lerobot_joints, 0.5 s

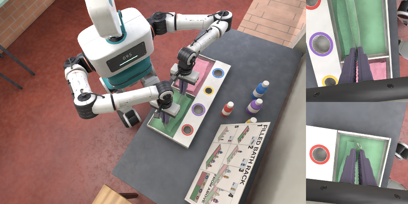R joints 112 5 -103 85 -75 86 -42, 459 7 105, 11 -11 -99, -88 -48 -4, 7. L joints 96 54 -80 127 98 -92 12, 372 171 106, 10 -11 -99, -88 -47 -4, 5. Torso joints 280. Base. Camera 764 -125 1063, -40 13 -91, 51 85 -11
{"right_j1.pos": 112.0, "right_j2.pos": 4.8, "right_j3.pos": -103.1, "right_j4.pos": 84.7, "right_j5.pos": -74.6, "right_j6.pos": 86.4, "right_j7.pos": -41.8, "right_grip.pos": 6, "left_j1.pos": 96.1, "left_j2.pos": 53.7, "left_j3.pos": -80.4, "left_j4.pos": 127.0, "left_j5.pos": 97.7, "left_j6.pos": -91.6, "left_j7.pos": 12.2, "left_grip.pos": 4, "t1.pos": 280.0, "forward.pos": 0.0, "left.pos": 0.0, "turn_left.pos": 0.0}

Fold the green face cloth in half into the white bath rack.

{"right_j1.pos": 110.7, "right_j2.pos": 9.6, "right_j3.pos": -107.6, "right_j4.pos": 100.1, "right_j5.pos": -80.2, "right_j6.pos": 78.4, "right_j7.pos": -31.3, "right_grip.pos": 3, "left_j1.pos": 92.6, "left_j2.pos": 52.3, "left_j3.pos": -86.3, "left_j4.pos": 137.4, "left_j5.pos": 87.5, "left_j6.pos": -86.8, "left_j7.pos": 23.2, "left_grip.pos": 5, "t1.pos": 279.4, "forward.pos": 0.0, "left.pos": 0.0, "turn_left.pos": 0.0}
